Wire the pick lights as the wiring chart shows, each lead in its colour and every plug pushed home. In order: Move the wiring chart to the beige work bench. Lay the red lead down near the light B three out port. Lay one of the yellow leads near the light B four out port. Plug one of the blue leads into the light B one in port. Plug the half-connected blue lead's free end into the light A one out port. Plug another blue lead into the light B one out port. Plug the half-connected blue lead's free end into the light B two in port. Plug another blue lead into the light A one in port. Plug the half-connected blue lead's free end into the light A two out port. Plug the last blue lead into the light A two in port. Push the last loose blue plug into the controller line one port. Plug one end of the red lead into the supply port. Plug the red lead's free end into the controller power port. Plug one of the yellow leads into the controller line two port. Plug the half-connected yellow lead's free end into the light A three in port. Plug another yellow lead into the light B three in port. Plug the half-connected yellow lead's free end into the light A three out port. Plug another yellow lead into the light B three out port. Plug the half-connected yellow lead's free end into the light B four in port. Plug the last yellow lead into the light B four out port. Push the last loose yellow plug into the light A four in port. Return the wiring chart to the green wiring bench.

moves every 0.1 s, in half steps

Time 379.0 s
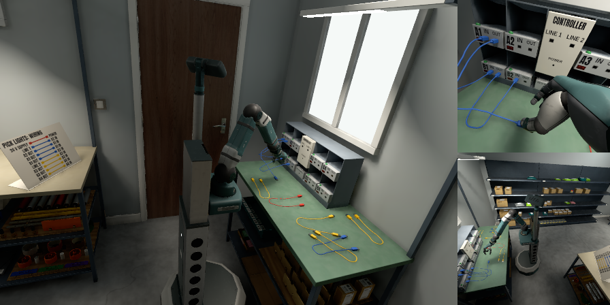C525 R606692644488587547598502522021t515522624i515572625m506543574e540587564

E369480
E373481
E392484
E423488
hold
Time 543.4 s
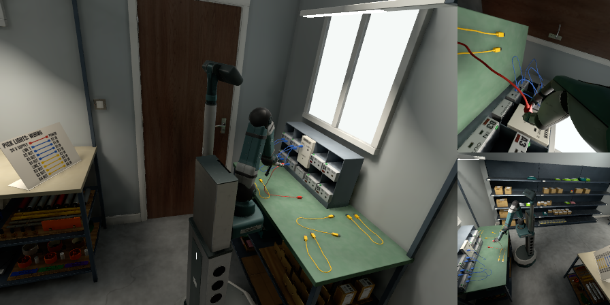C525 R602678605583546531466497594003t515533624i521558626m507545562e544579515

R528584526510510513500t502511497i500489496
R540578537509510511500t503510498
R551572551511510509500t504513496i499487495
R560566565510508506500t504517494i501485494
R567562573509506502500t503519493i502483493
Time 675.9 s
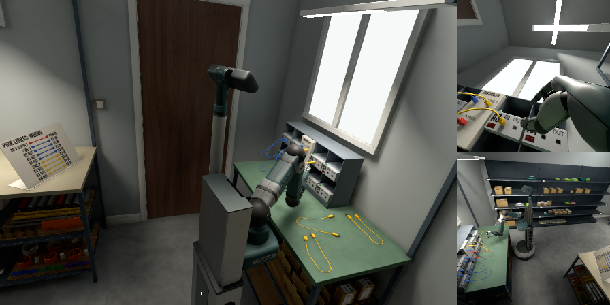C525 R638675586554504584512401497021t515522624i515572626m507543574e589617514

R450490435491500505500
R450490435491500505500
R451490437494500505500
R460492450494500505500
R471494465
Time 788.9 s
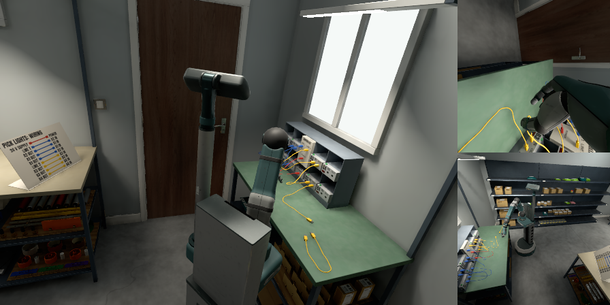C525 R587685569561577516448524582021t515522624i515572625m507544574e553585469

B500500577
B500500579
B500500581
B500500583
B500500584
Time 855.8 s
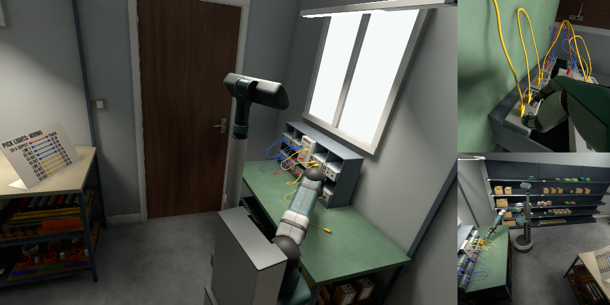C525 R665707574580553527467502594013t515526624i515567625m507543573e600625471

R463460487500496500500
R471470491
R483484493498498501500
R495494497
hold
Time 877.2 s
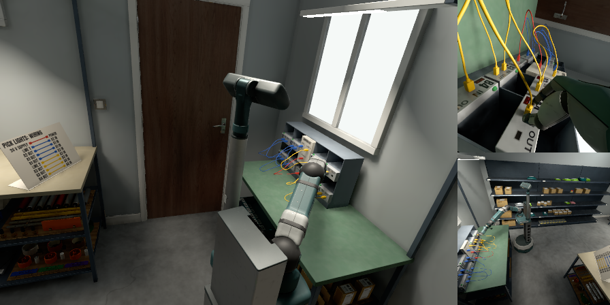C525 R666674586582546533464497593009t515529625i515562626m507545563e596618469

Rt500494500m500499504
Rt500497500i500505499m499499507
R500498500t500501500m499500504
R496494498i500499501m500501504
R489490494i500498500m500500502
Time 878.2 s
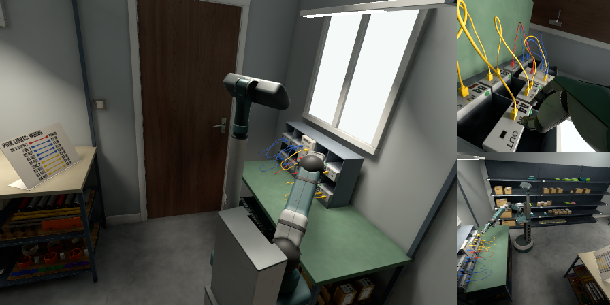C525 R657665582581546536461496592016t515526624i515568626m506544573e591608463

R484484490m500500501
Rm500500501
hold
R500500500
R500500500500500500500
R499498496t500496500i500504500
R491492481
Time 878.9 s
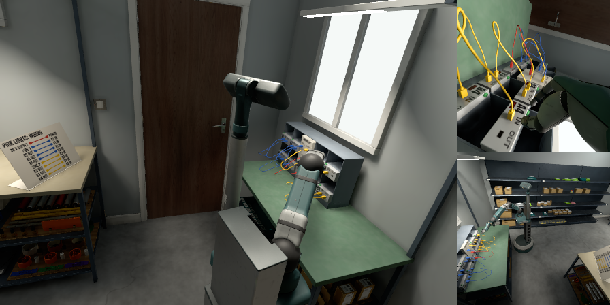C525 R655664580581546536461496592017t515525624i515569626m506544574e590605461

R483482465i500503500
R474474446
R469472434
R467472428
R467472428
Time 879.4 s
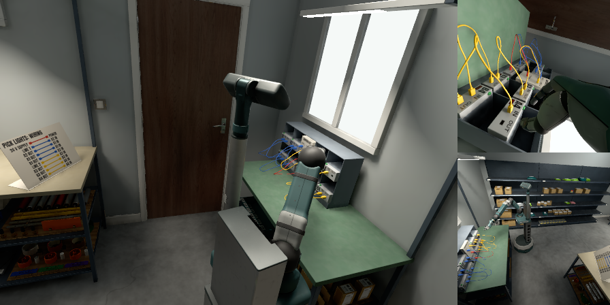C525 R648658566581546536461496592021t515522624i515572626m506544574e584593449

R468472427
R470472428
R470472428
R469474431
R476478444
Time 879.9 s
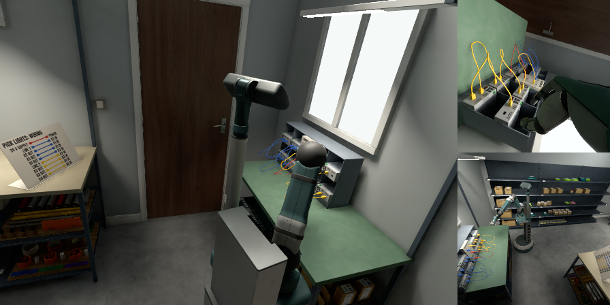C525 R640651549581546536461496592021t515522624i515572626m506544574e575582432

R484484461
R492490478
R497496487
hold
hold
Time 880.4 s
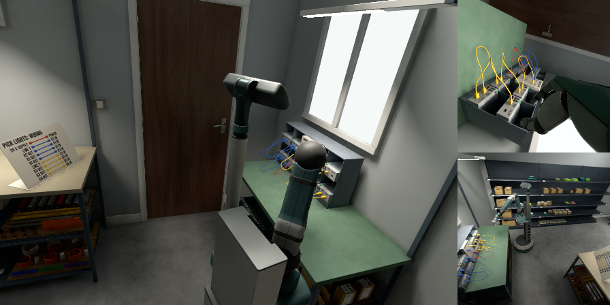C525 R636648541581546536461496592021t515522624i515572626m506544574e572580426

R500500500
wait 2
Rt500496501i500505501m500500504
Rt500486502i501515502m499505523
Rt500475501i503525501m497528544
Rt500472498i505527497m496551543
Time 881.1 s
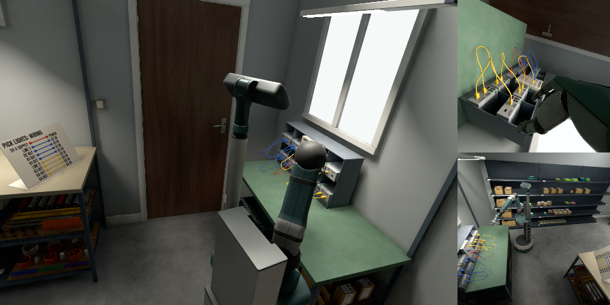C525 R636648541581546536461496592045t515508626i516588628m505549600e572580426

Rt500480497i505518497m497550526
Rm502537507
Rm502518501
hold
Rm500503500
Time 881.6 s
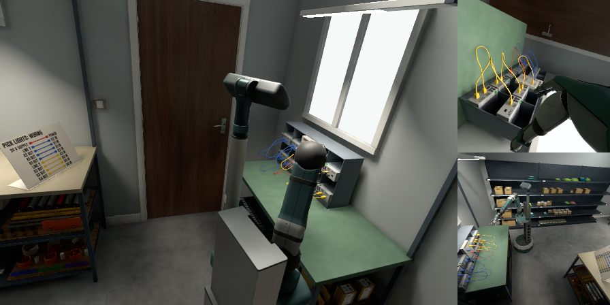C525 R636648541581546536461496592096t515488623i521605624m504606626e572580426

hold
Rt500504501i500497501m500498500
R508496485498506510500t500516501i500484501m500488499
R518492463495516525500
R530486440494526539500t500511500i500488500m500489500
R538484425492534549500t500505500i500498500m500497500
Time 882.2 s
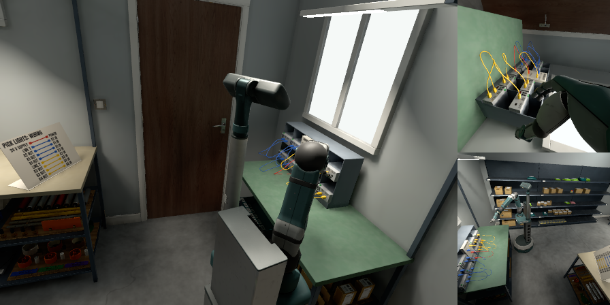C525 R640647531573564523476493597072t515504624i521589625m504593625e571579421

R543484418492542552500t500502500i500499500m500498500
R544486417494546551500m500496500
R545486418495548549500i500499500
R547486420494550548500
R547488420494552545500
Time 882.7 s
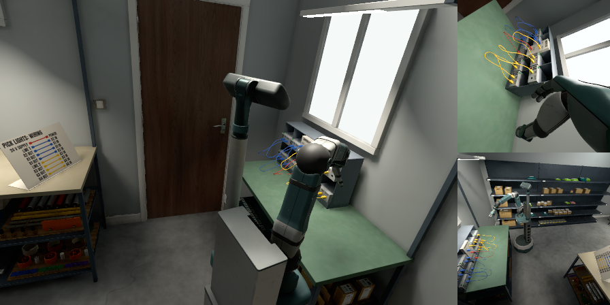C525 R649644510543590497517495598068t515506624i521588625m504589625e571578415

R548490418496554544500m500499500
R548490418496554541500
R547490420496556538500
R547492420496558538500
R545492418496558535500
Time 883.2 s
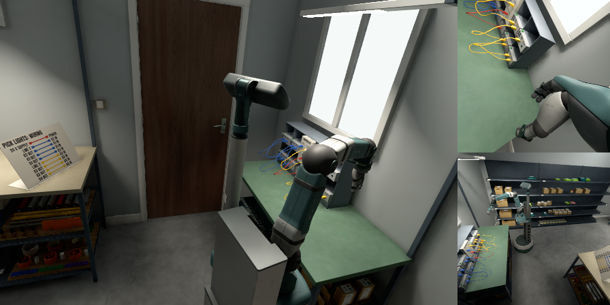C525 R658642489500598483563514577067t515506624i521588625m504588625e576579416

R538494427497550530500
R529496445497538521500
R519500465498524513500
R513500478498512507500
hold
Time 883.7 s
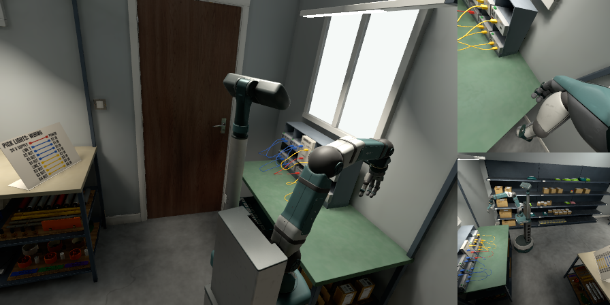C525 R664641477476596484580528553067t515506624i521588625m504588625e581580417

R503500495
hold
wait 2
E489501
E463504
E430508
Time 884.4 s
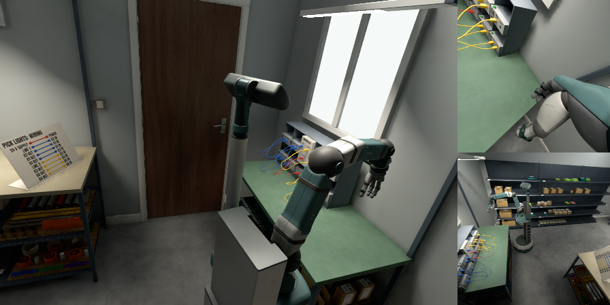C525 R664641476477596484580528553067t515506624i521588625m504588625e581580417

E399511
E380514
E375514
E388513
E415510
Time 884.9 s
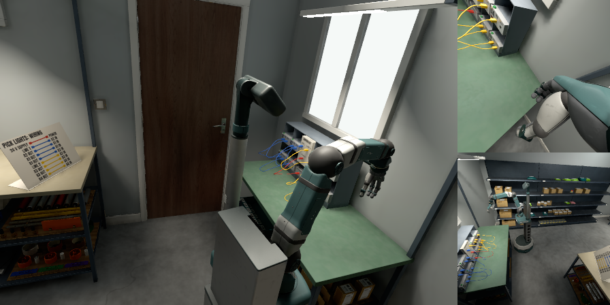C525 R664641476477596484580528553067t515506624i521588625m504588625e581580417

hold
hold
hold
hold
hold
hold
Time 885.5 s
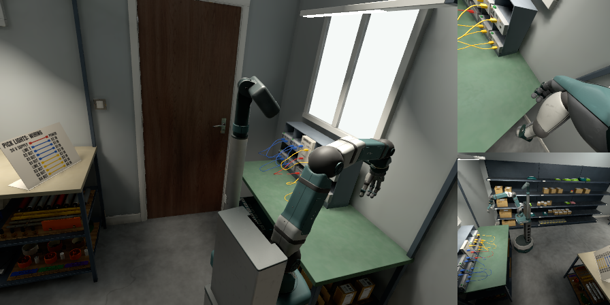C525 R664641476477596484580528553067t515506624i521588625m504588625e581580417

hold
B498500500
B489500500
B477500500
B473500500
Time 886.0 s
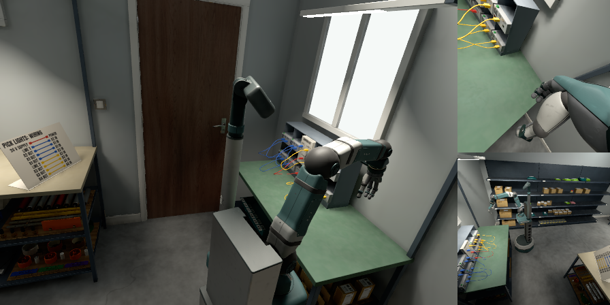C525 R658641473476596484580528553067t515506624i521588625m504588625e577580415

B481500500
B493500501
B500500505
B501500512
B500500519
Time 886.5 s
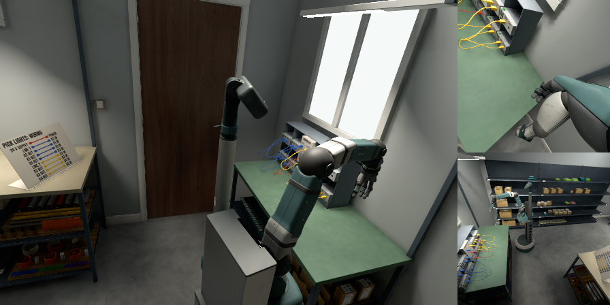C525 R653641475477596484578528555067t515506624i521588625m504588625e572580413

B500500525
B500500531
B500500537
R498500502 B500500542
B500500548
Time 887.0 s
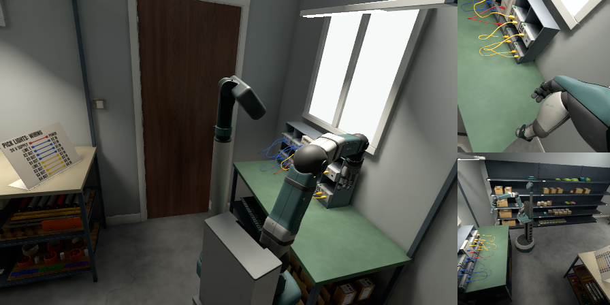C525 R641641489479596481570528565067t515506624i521588625m504588625e570580417

B500500553
B500500557
B500500562
B500500566
B500500570
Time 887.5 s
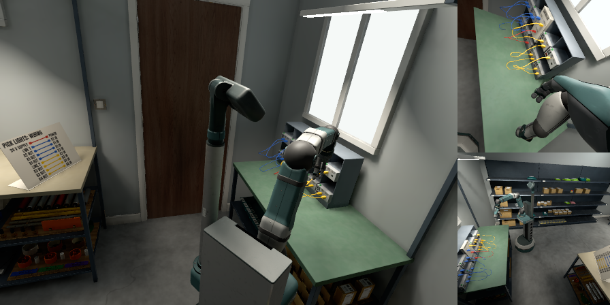C525 R616641510484596476553528580067t515506624i521588625m504588625e563580423

R498500499 B500500573
B500500576
B500500579
B500500581
B500500583
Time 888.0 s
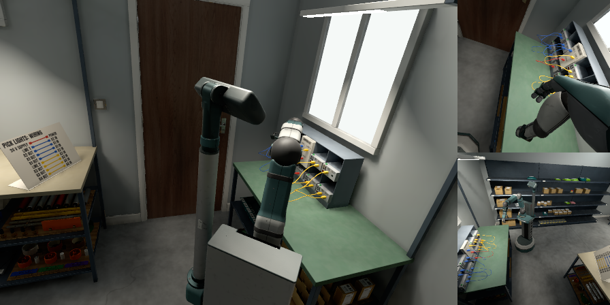C525 R578641528492596473527528592067t515506624i521588625m504588625e554580429

B500500584
B500500584
B500500584
B500500585
B500500585
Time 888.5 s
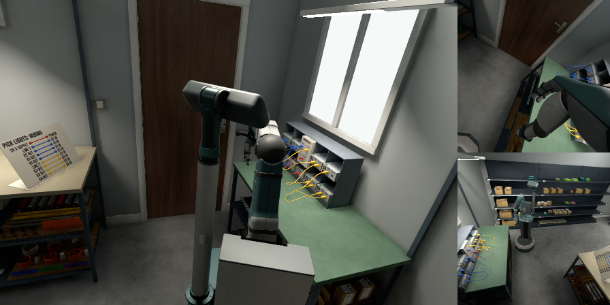C525 R533641533501596472497528596067t515506624i521588625m504588625e541580431

B500500583
B500500581
B500500579
B500500577
B500500574
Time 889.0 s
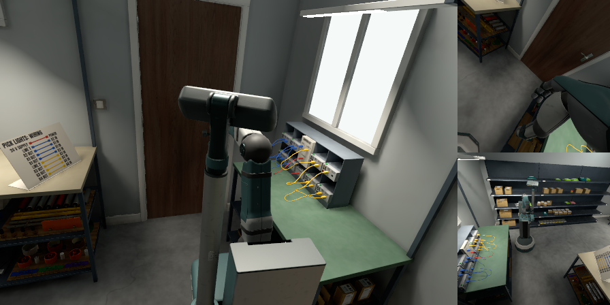C525 R492641524510596473468528590067t515506624i521588625m504588625e530580430

B500500570
B500500566
B500500562
B500500557
B500500552
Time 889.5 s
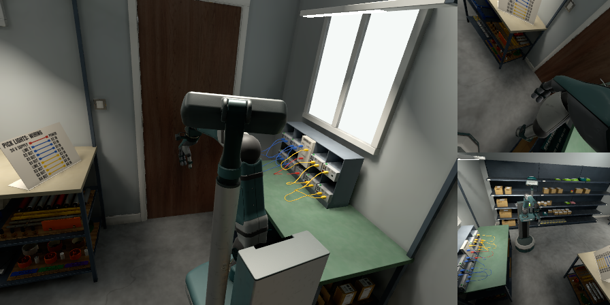C525 R462641509516596476448528580067t515506624i521588625m504588625e521580426

B500500547
B500500542
B500500536
R502500502 B500500530
B500500525
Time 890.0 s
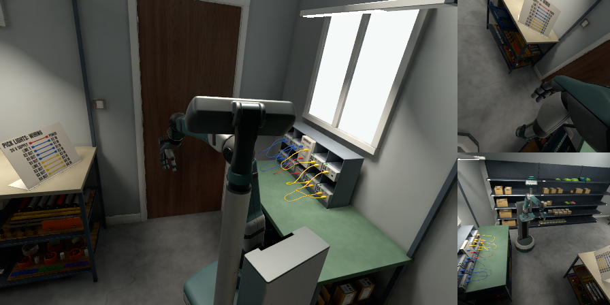C525 R446641497519596479437528572067t515506624i521588625m504588625e516580423

B500500519
B500500512
B500500505
B501500501
B505500500
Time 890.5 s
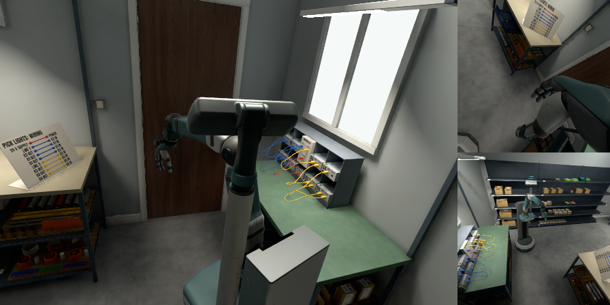C525 R443641494519596479434528570067t515506624i521588625m504588625e515580422

B510500500
B515500499
R500500502 B519500499
B524500500
B529500500
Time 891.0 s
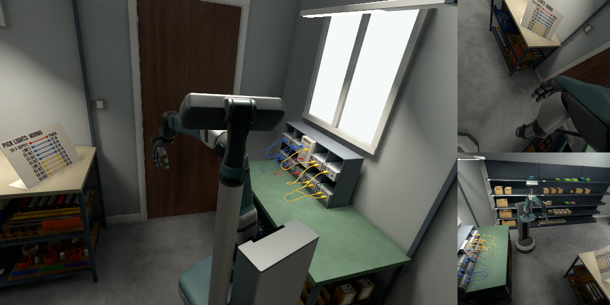C525 R438641501519596480435528570067t515506624i521588625m504588625e510580429

B533500500
B537500500
B541500500
B545500500
B548500500
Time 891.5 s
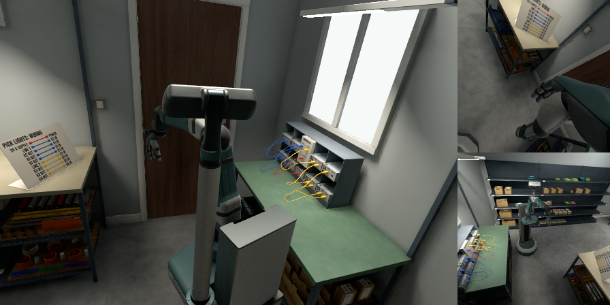C525 R424641521519596480435528570067t515506624i521588625m504588625e497580447

B552500500
B555500500
B559500500
B561500500
B564500500
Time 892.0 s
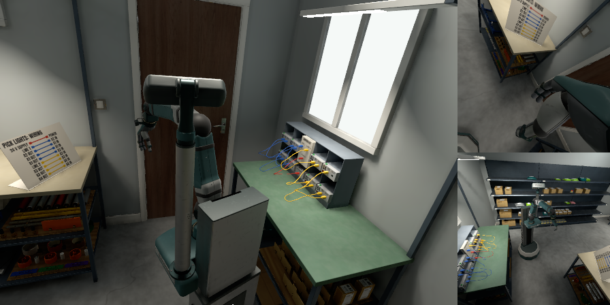C525 R405641546519596479435528570067t515506624i521588625m504588625e479580471

B566500500
B569500500
B570500500
B572500500
B573500500
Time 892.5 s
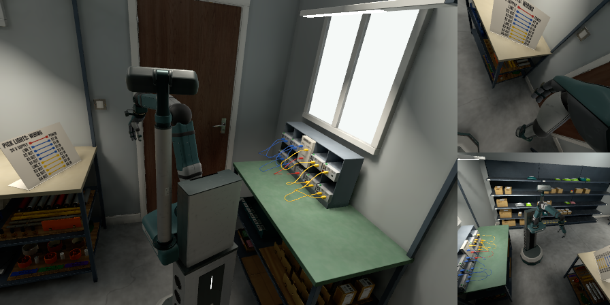C525 R383641577519596480435528570067t515506624i521588625m504588625e457580502

B574500500
B574500500
B575500500
B575500500
B574500500
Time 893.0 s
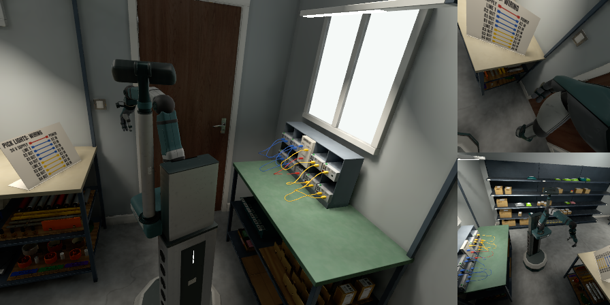C525 R359641611520596479435528570067t515506624i521588625m504588625e433580535

B573500500
B573500500
B572500500
B570501500
B568501501
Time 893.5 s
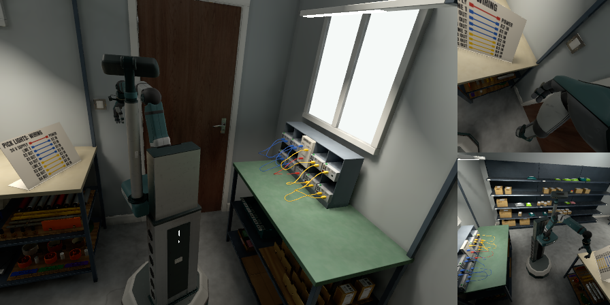C525 R338641639520596479434528570067t515506624i521588625m504588625e410580567

B567500499
B564500498
B561500499
B559500500
B556500500
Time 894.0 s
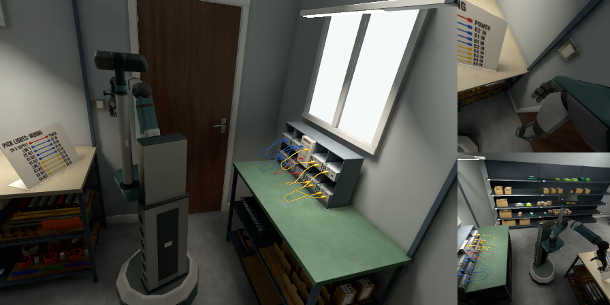C525 R316641670519596479434528570067t515506624i521588625m504588625e389580595

B552500500
B549500500
B545500500
B541500500
B537500500
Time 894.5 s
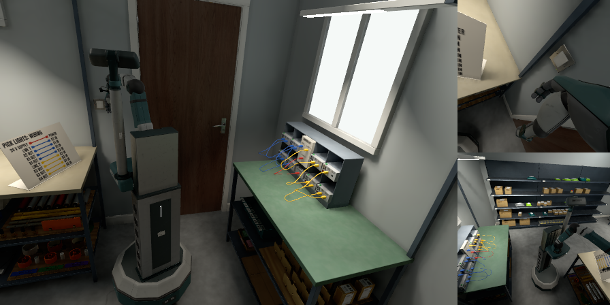C525 R301641690520596479434528570067t515506624i521588625m504588625e374580617

B533500500
B529500500
B525500500
B520500500
B515500500
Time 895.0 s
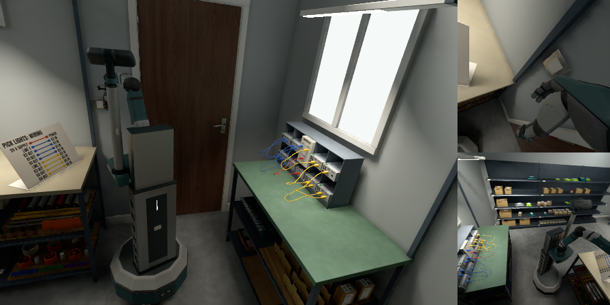C525 R293641701520596479435528570067t515506624i521588625m504588625e365580629

B510500500
B505500501
B502500503
B500500509
B500500518
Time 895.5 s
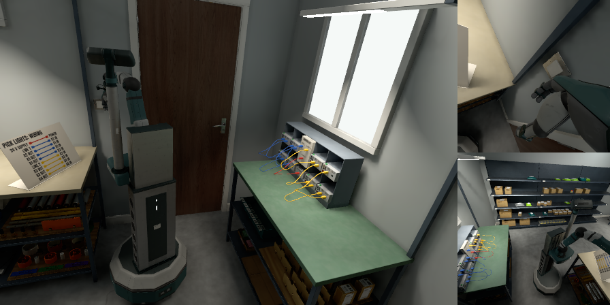C525 R290641702520596480433528569067t515506624i521588625m504588625e363580631

B500500529
B500500538
R498500500 B500500547
B500500555
B500500561
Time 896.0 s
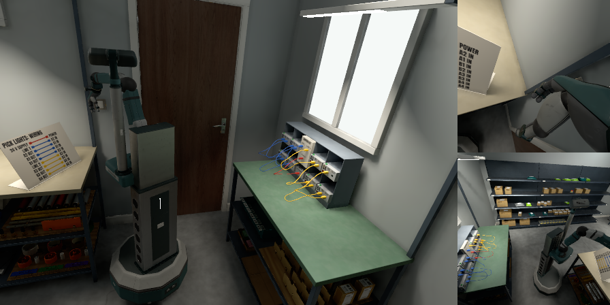C525 R276641686523596483424528558067t515506624i521588625m504588625e359580627

R501500498 B500500567
B500500573
B500500577
B500500578
B500500579
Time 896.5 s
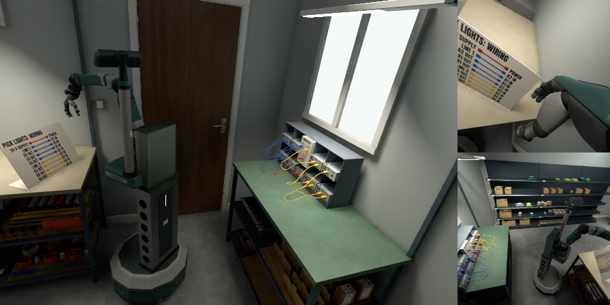C525 R256641648527596490410528533067t515506624i521588625m504588625e353580618

B500500580
B500501578
B500501576
B500501571
B500501566
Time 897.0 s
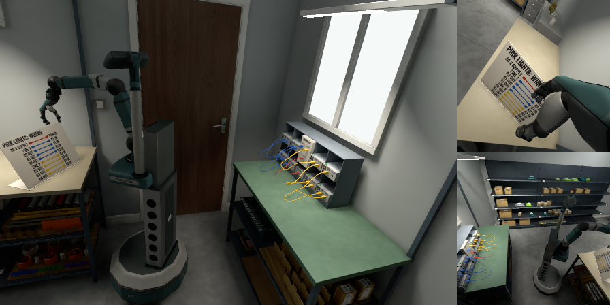C525 R248641608528596498404528506067t515506624i521588625m504588625e350580607

B500501560
B499501553
B499501545
B500501536
B500501526
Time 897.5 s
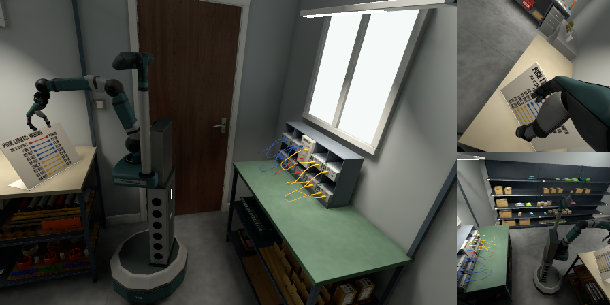C525 R249641584528596503405528489067t515506624i521588625m504588625e350580600

R498500501 B500501515
R500500504 B500501506
hold
R500500500
hold
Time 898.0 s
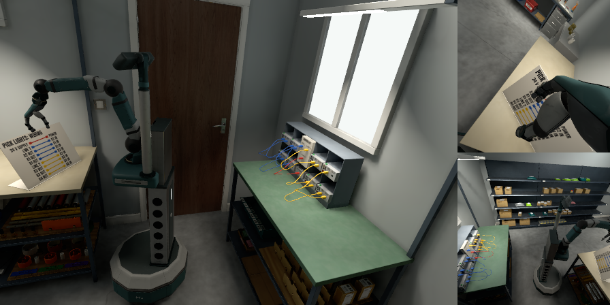C525 R249641582528596504405528487067t515506624i521588625m504588625e350580599

hold
hold
R475502522500506500500 B500500500
R445504544500510500500
R419508564500514500500
R405510577500518500500
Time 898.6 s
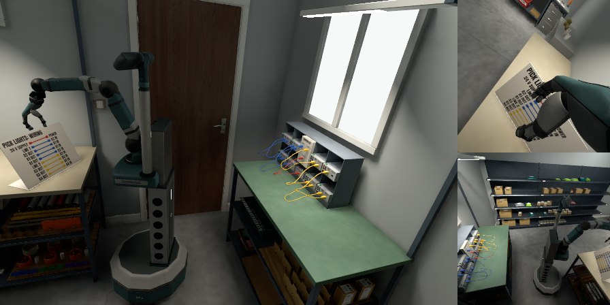C525 R242641588528596503405529492067t515506624i521588625m504588625e340583600

R401512583500518500500
R399512584501516502500
R400512581501514502500
R407510576501512502500
R430508559501508502500
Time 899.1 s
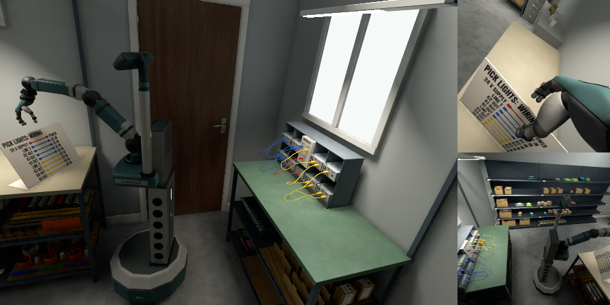C525 R215644609529596498405529507067t515506624i521588625m504588625e312602606

R458504538501506502500
R481500522
R490500513
hold
hold
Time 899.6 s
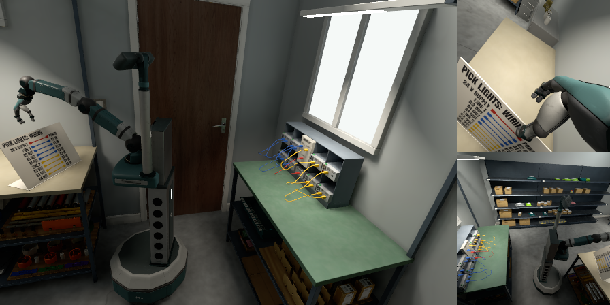C525 R206645617528596497405528510067t515506624i521588625m504588625e304612609

hold
R504518500t500505500i500495500m500495500
R509538500
R515548500t500501500i501500500m500499500
R520552500t500509500i500495500m500497500
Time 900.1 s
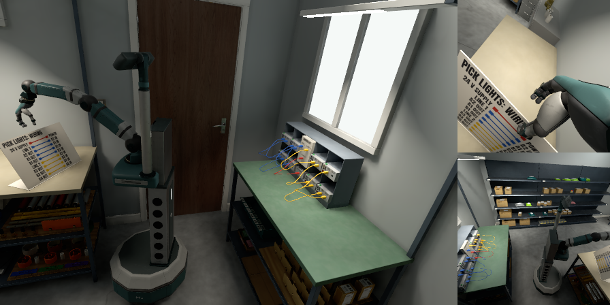C525 R208652617528596497405528510060t515510624i521584625m504584625e309606609

R519550498t499500500i500499500m500499500
R514544498t500508500i500494500m500496500
R513540499t500497500i500501500m500499500
R511536500m500501500
R511530500m500501500
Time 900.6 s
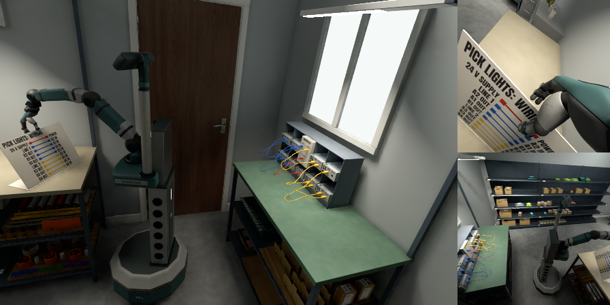C525 R212664616528596497405528510055t515512625i521582626m504582625e313601608

R508522499
R504512500
hold
R500500500
Rt500505500i500495500m500495500
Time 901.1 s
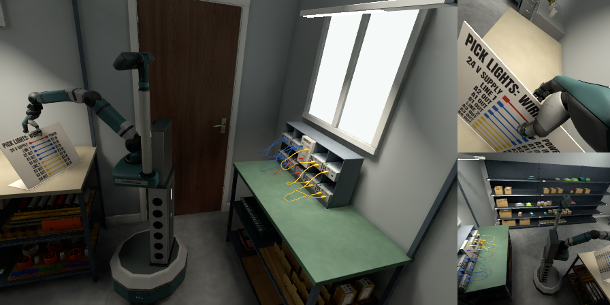C525 R213667616528596497405528510057t515511625i521583625m504583625e314600608

hold
Rt500505500i500495500m500495500
Rt500504500i500495500m500495500
Rt500504500i500495500m500495500
Rt500504500i500495500m500495500
